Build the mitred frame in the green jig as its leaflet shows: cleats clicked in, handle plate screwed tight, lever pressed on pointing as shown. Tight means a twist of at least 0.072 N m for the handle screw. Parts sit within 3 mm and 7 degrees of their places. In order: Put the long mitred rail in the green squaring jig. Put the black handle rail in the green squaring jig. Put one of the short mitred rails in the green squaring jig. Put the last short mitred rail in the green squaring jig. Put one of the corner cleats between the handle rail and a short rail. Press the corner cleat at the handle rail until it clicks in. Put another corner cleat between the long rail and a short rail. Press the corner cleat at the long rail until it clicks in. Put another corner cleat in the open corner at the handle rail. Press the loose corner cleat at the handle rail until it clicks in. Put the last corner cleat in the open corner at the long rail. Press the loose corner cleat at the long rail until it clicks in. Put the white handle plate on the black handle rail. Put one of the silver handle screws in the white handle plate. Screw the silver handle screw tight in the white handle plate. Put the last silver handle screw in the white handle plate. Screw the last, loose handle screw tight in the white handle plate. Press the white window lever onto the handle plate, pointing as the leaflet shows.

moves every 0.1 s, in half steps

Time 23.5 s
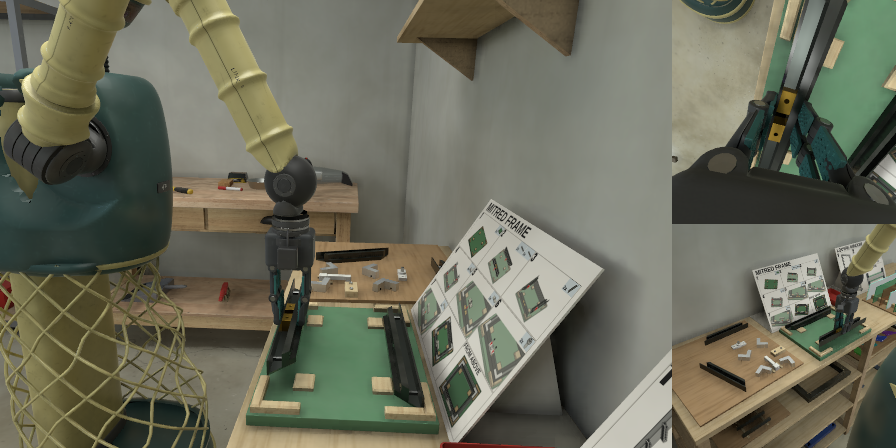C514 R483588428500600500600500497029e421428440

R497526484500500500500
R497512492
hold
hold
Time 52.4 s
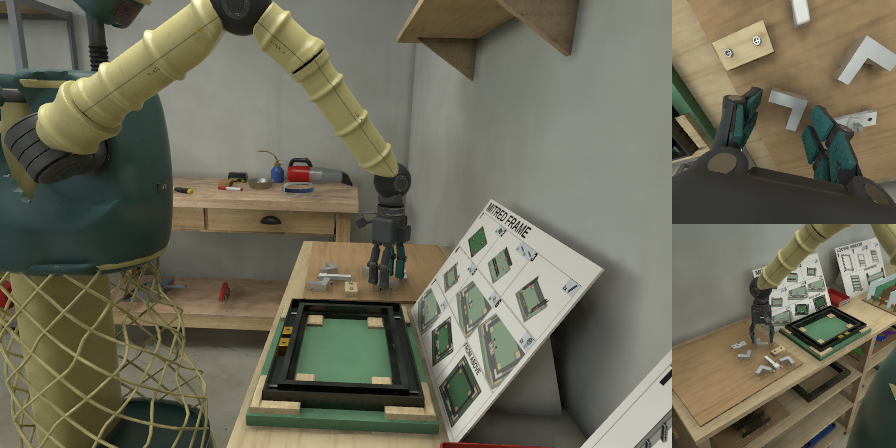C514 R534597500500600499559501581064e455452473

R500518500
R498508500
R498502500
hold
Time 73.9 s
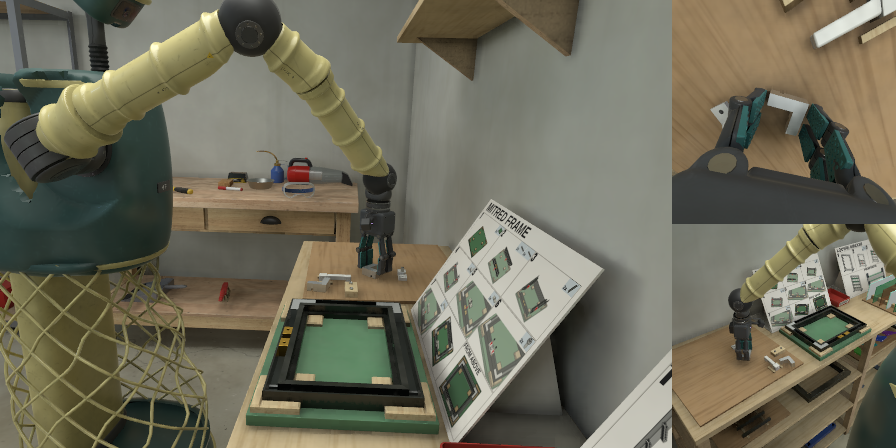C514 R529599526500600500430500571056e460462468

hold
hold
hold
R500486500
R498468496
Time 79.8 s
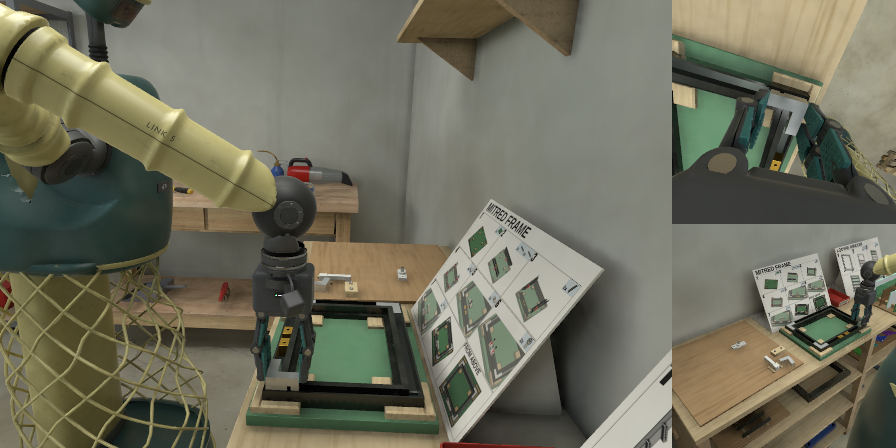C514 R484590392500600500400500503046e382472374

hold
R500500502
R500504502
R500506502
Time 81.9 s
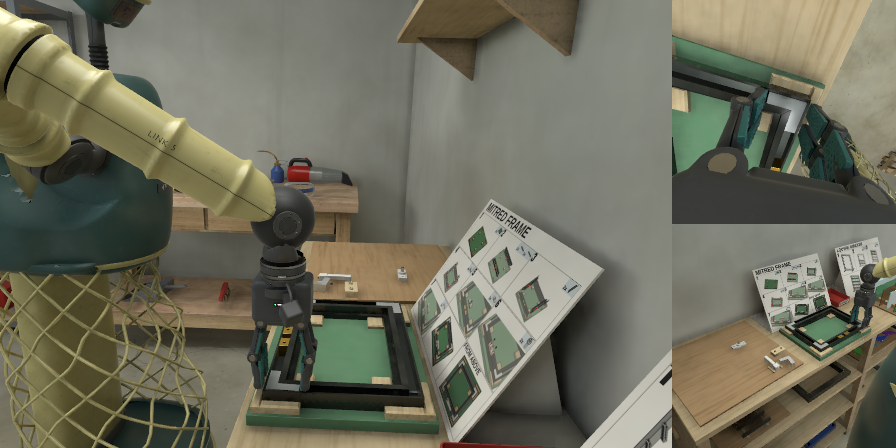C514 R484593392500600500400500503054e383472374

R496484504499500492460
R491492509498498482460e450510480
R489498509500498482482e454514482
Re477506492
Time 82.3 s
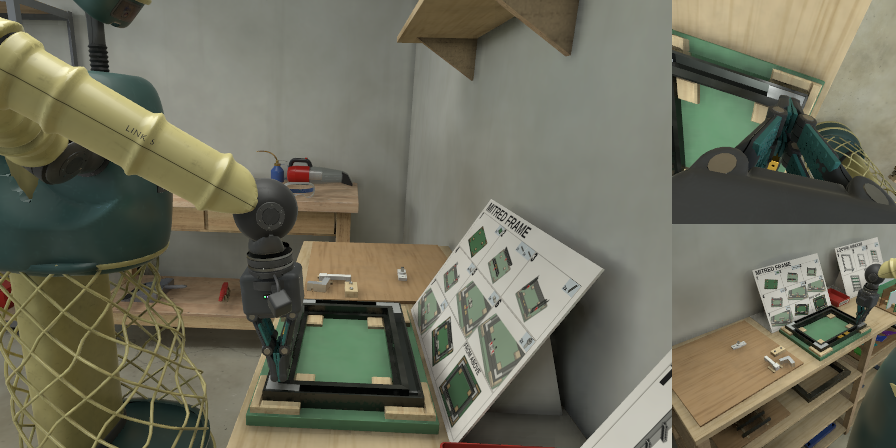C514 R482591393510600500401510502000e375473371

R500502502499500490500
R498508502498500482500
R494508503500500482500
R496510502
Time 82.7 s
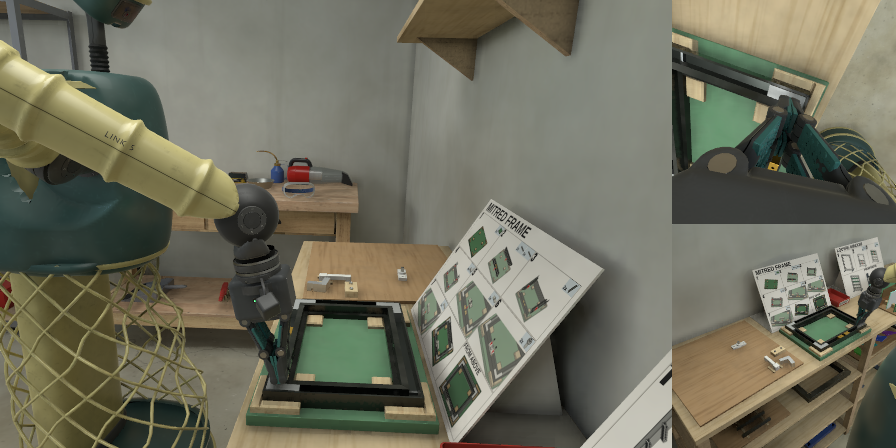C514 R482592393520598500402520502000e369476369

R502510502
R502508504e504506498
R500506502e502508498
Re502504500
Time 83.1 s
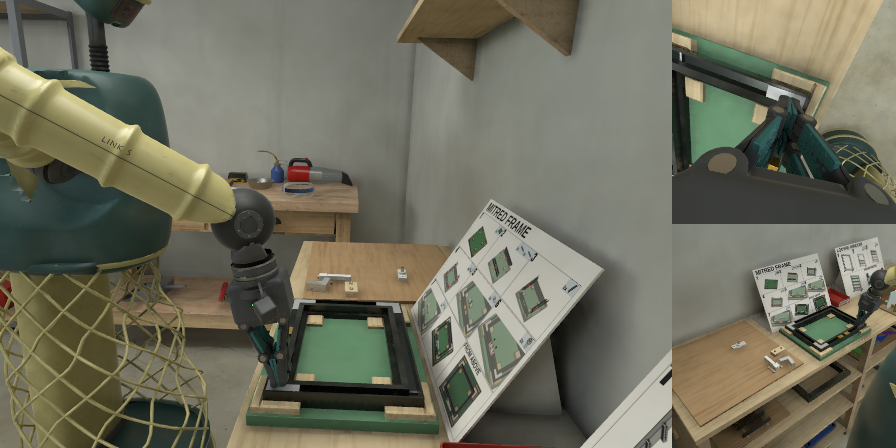C514 R482593394521598500402521502000e369477368

hold
hold
R500506500
R500508500
R500510500
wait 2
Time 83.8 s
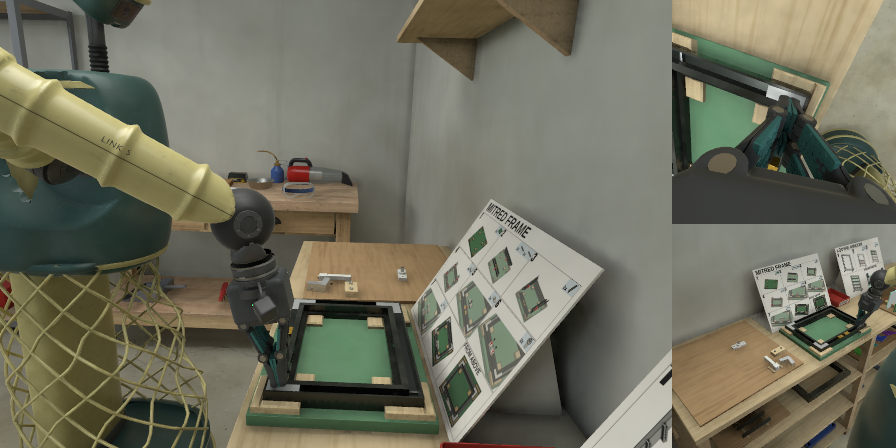C514 R482593394521598499402521502000e369476369

R500512500
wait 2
R500500500
R500486504
R502462526e494484504
R505446554500502500514e505468514
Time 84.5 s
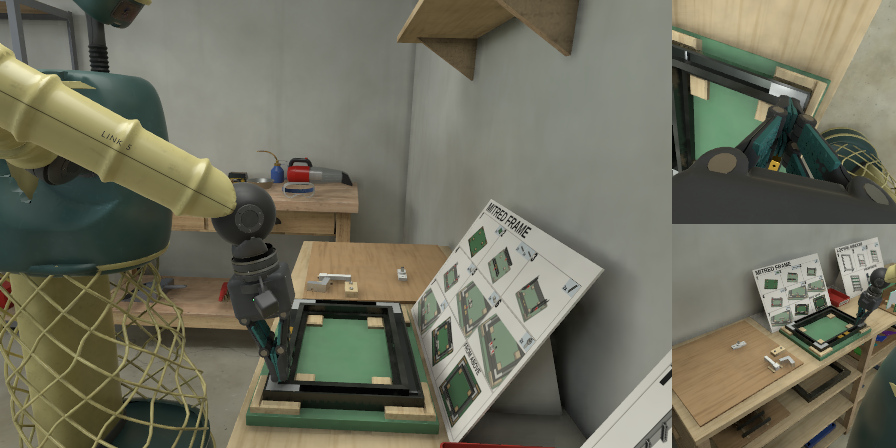C514 R482592394521598500402521502000e369475369

R507454584498504502509e532452527
R509472610499504506516e560446539
R512486621501506508500e574448546
R510494622501506508516e581452553
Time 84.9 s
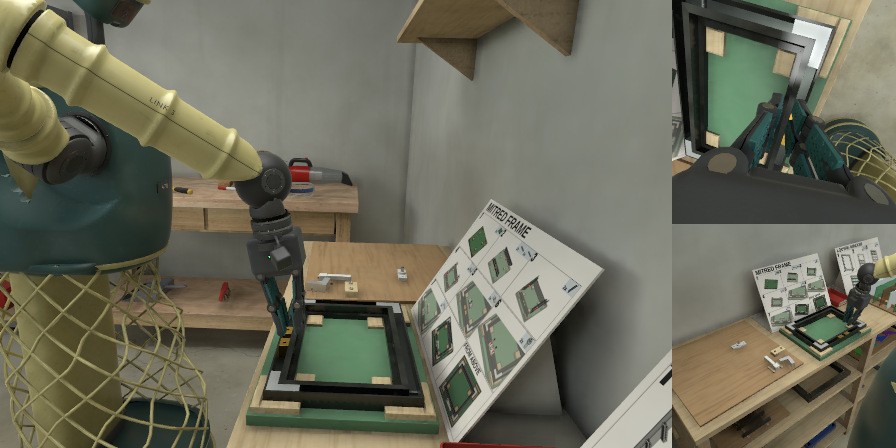C514 R485583417517598498402517506016e381463377

R508496618503506508500e581458555
R510498616503508508509e583462559
R512500617503508508500e586466565
R512500619503506508509e582472567
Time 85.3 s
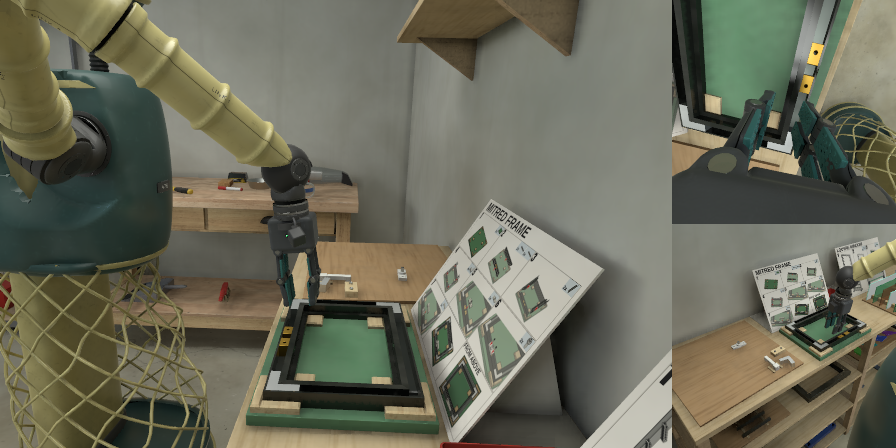C514 R487583443511599498401512512034e400454391

R510500622503506508500e580476571
R508502620503506506509e578482572
R510502620503506506500e577486574
R512502617503508508512e573490576
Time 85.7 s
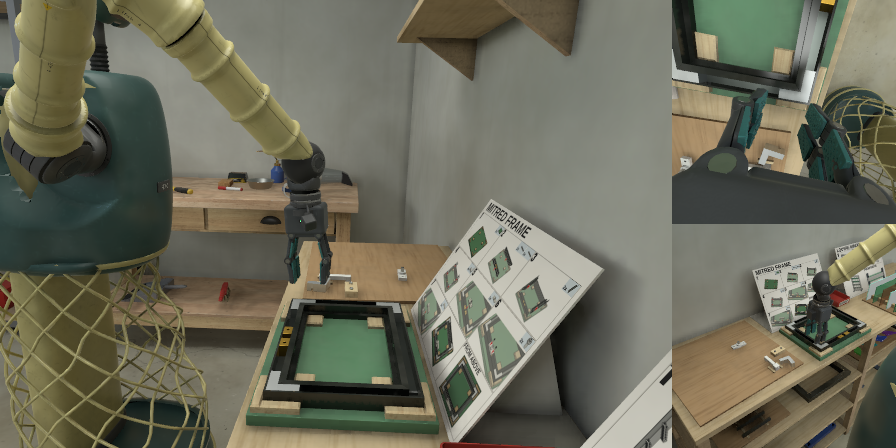C514 R489583469506600498402506516052e418449408

R512504619503508508500e571496578
R512506617503506506500e567500579
R509518602502504504500e562506571
R507530578502504504500
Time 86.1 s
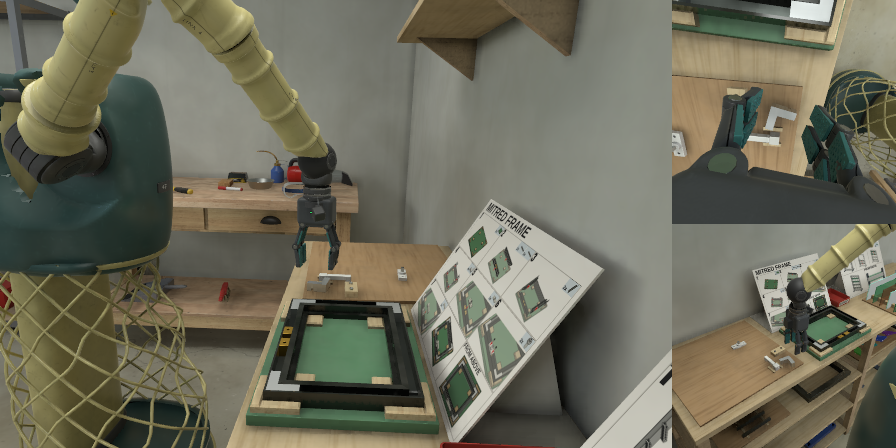C514 R492585494501600499402501521064e433448426

R506530550
R504522526
R503510510
R500502502
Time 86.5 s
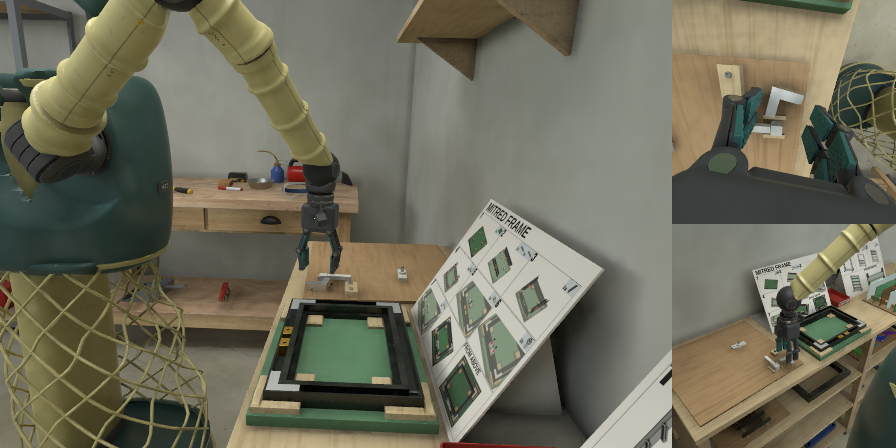C514 R493590502500600499402500522064e439450433

hold
hold
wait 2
R500500500
R500500498
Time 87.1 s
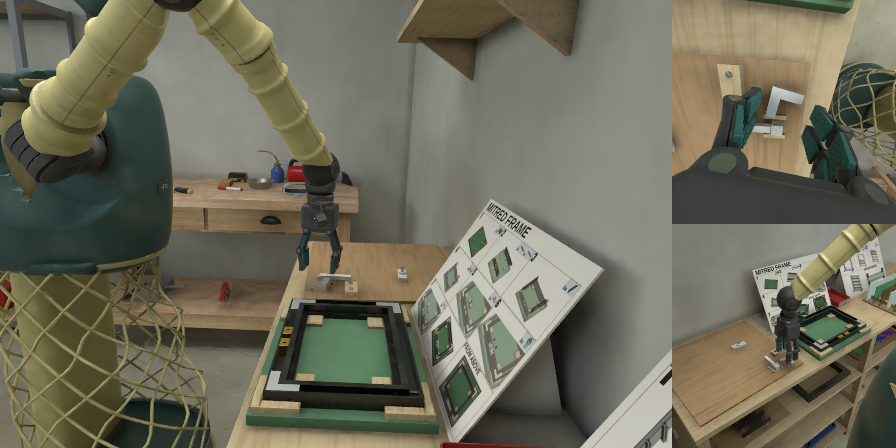C514 R493590501500600500402500522064e439450432

hold
R500500500
hold
hold
R500508500
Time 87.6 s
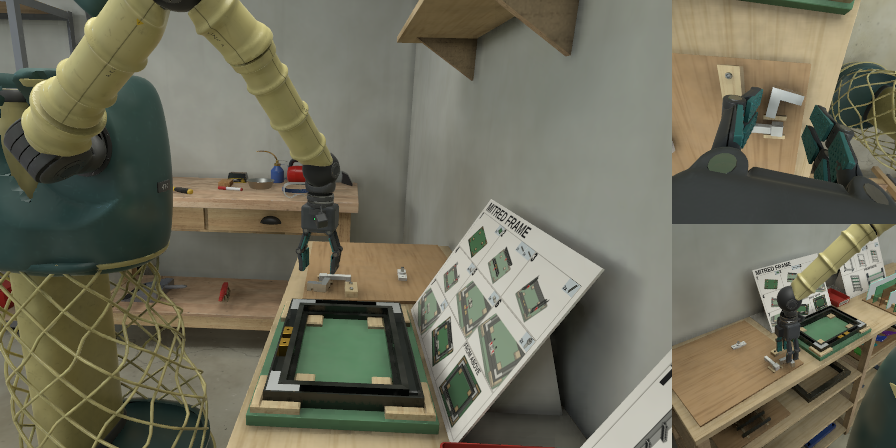C514 R493591501500600500402500522064e439450432

R500518500
R500528502
R498530502
R498526500
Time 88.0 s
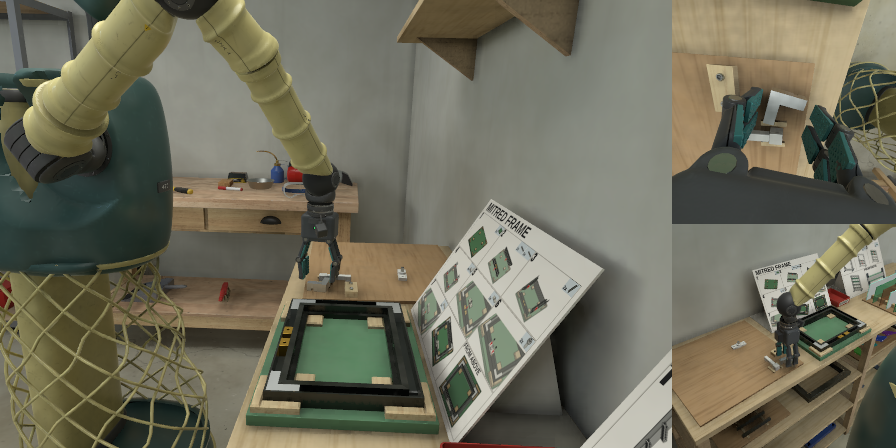C514 R493596501500600500402500522064e442453434

R498518500e508514497
R500510500e503510494
Re500502498
hold
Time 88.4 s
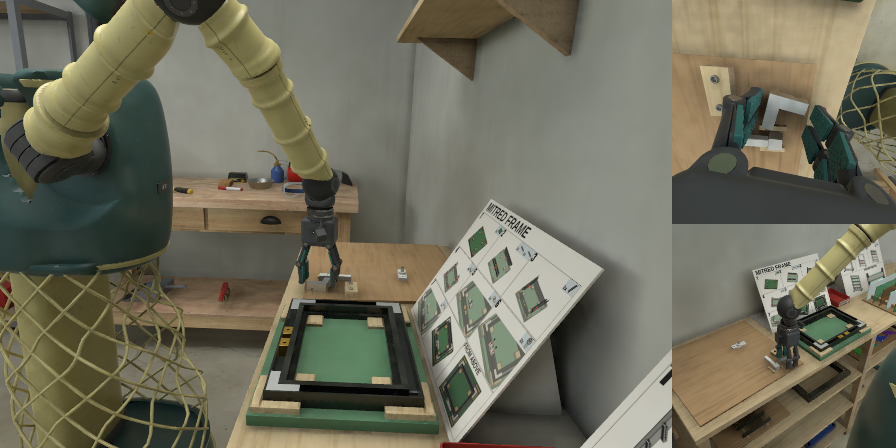C514 R493599501500600500402500522064e443455434

R500498502500498500475
hold
hold
hold
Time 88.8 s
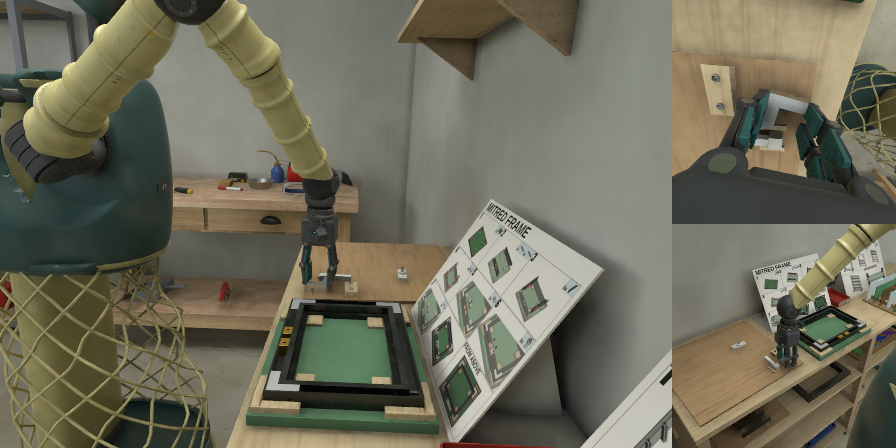C514 R493599501500600500402500521047e443455434

R498500500
hold
hold
R500500500500500500490
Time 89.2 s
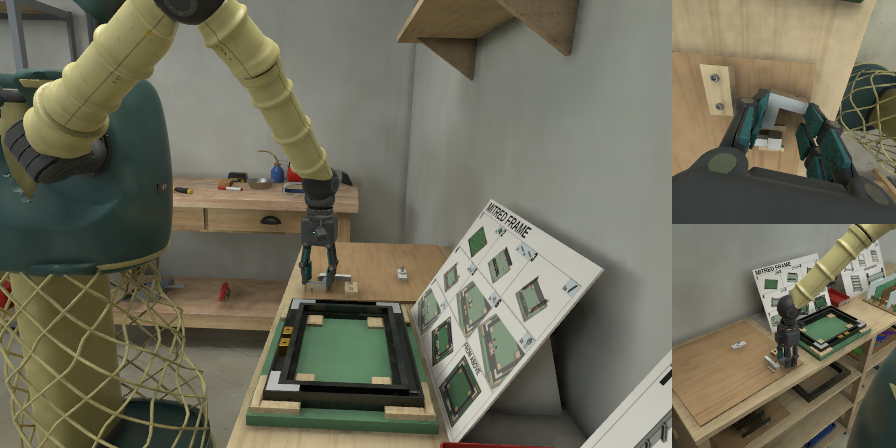C514 R493599501500600500402500521047e443455434

hold
hold
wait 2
R500486500
R502468498
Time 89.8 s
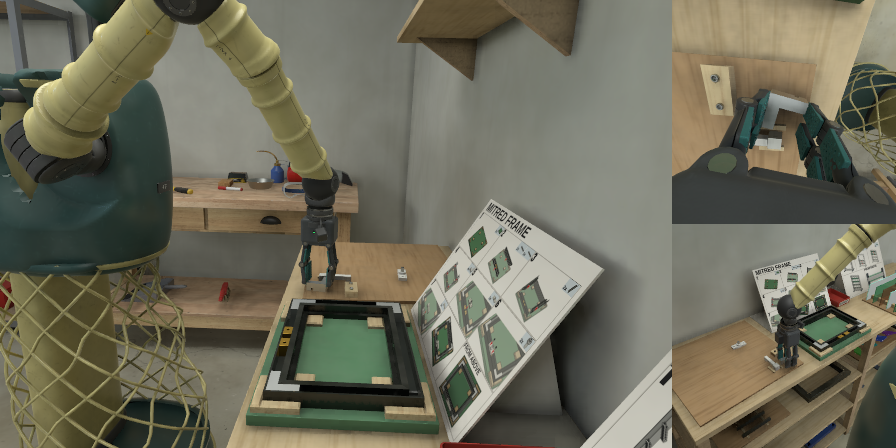C514 R493597501500600500402500521046e442454433

R504446482
R511432461
R522436430e448492430
R534454403500498500500
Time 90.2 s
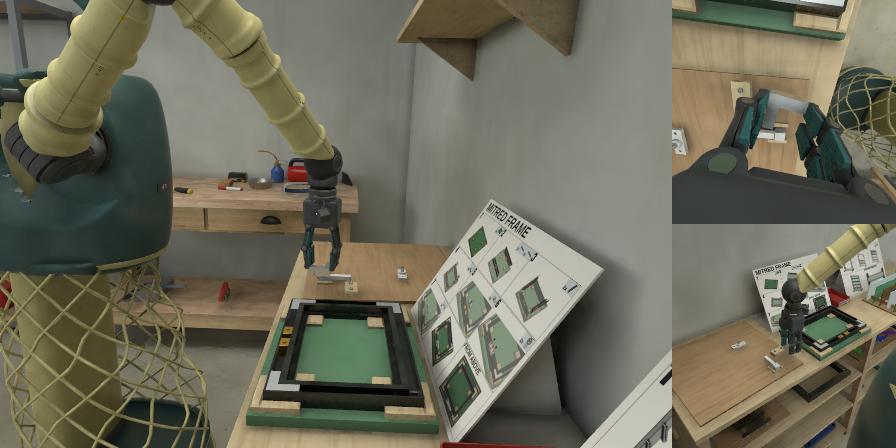C514 R495584492500600500402500521046e433450424

R538478386500494500500
R540494382500492500500e462530427
R540500382498494500500e466536433
R540502382498494500500e469534442
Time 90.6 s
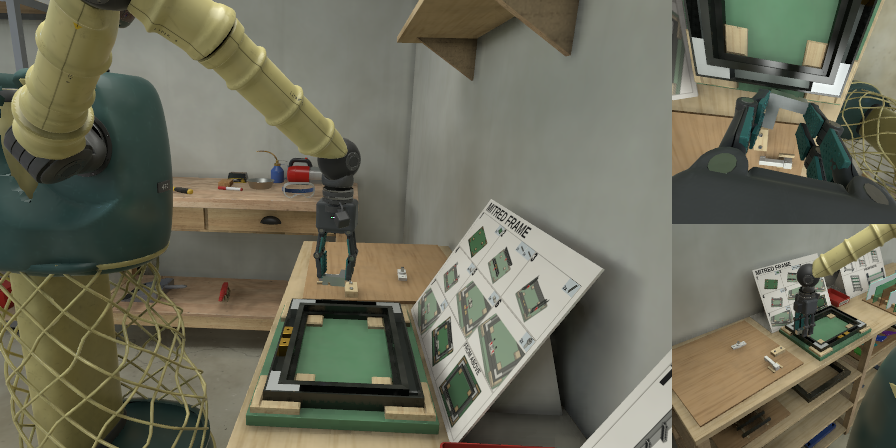C514 R504581466500600501401500516046e424456407

R540502382498494500500e472532448
R540500380498494498500e474532452
R540500380498492498500e476532458
R538500382498492498500e481534463
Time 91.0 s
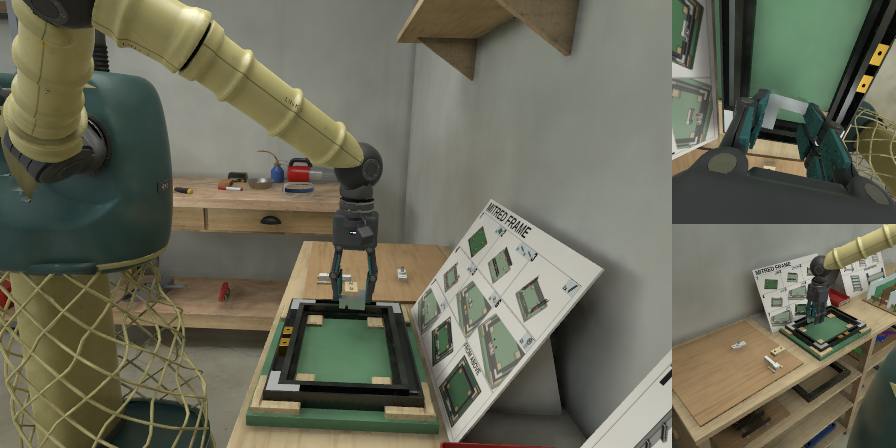C514 R512582440500600501401500511046e417464396

R540500380498494500500e485536467
R540500382498494500500e490534473
R540500386498494498500e496534478
R537502394498494498500
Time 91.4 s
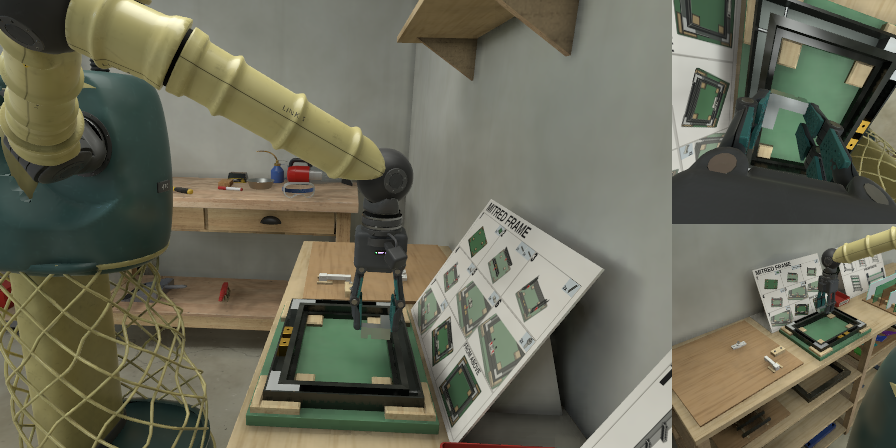C514 R521582413500600501400500506046e415472389

R531502415498494498500
R524506434
R521514446498498498500
R518522454
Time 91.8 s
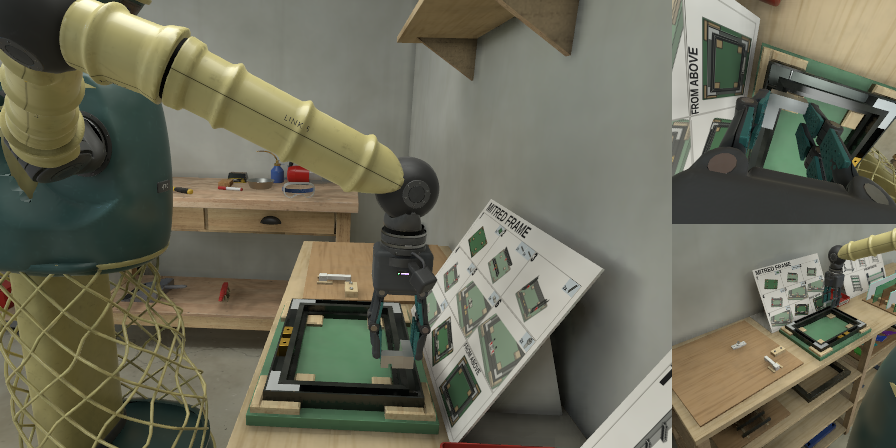C514 R526583398500600500400500503046e416478387

R513524467
R508520479
R503510492
hold
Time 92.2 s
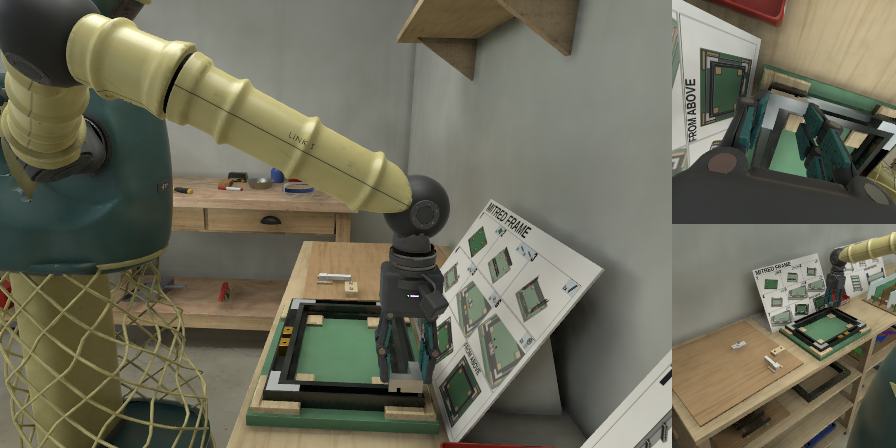C514 R528588390500600500400500503046e418481387

hold
hold
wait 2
R500498504
Re500508496
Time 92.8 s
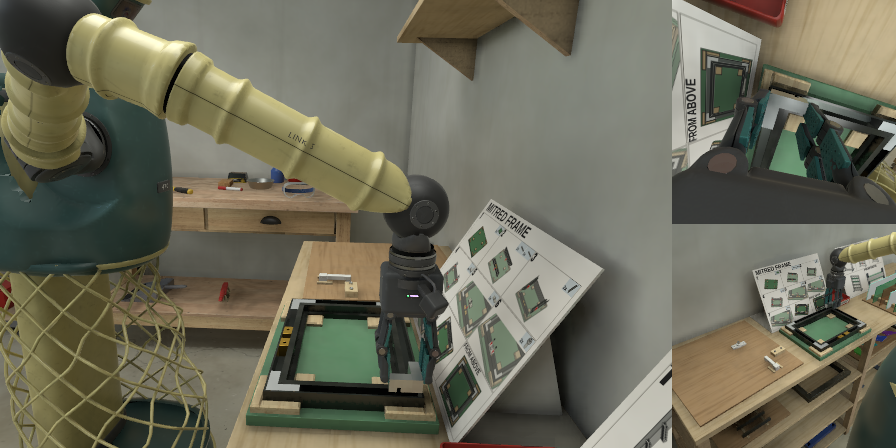C514 R528588391501600500400501503046e418481387

hold
hold
hold
R498500502
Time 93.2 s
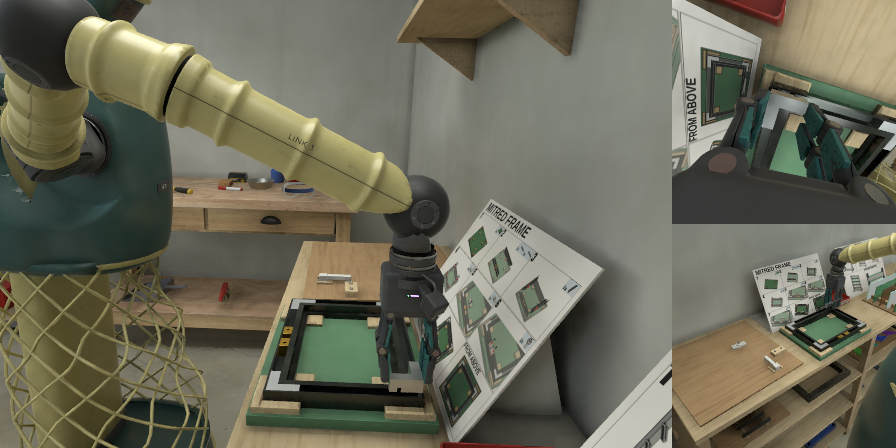C514 R528588391500600500400500503046e418482387

R498504500500500502500
R500506500
R500506502
R500504502
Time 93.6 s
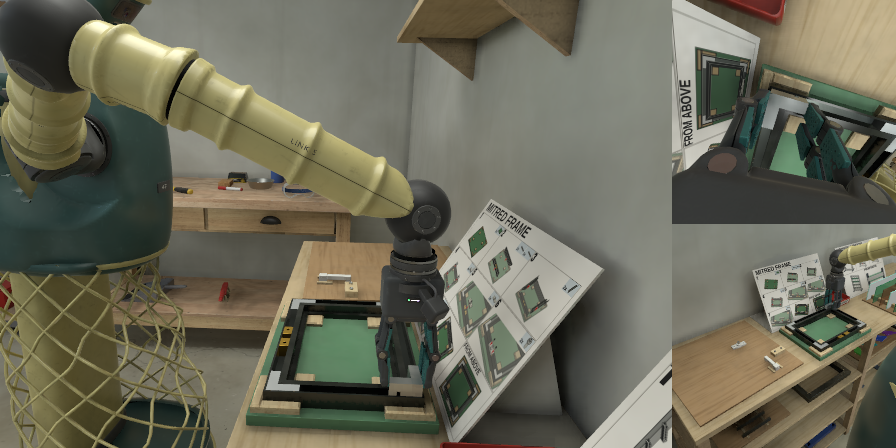C514 R528590391499600500400499503046e419483387

R500504502
R500506502
R500508502
R500508500
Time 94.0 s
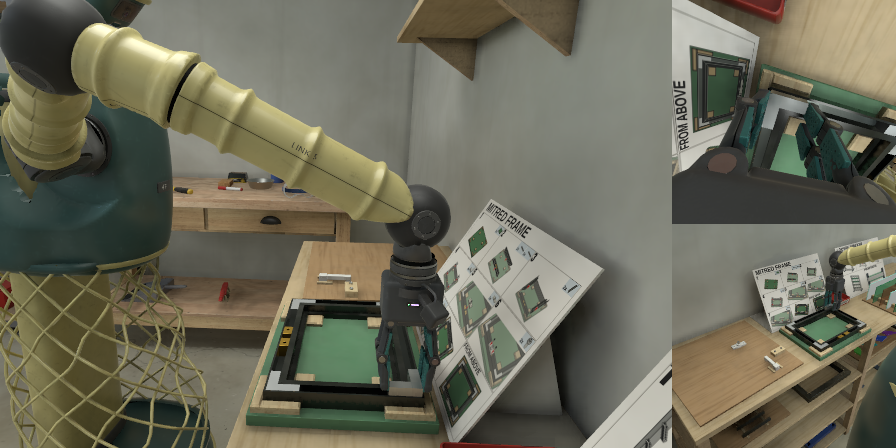C514 R528591391499600500400499503046e419483387

R498510500
R498508502
R500504502
hold
hold
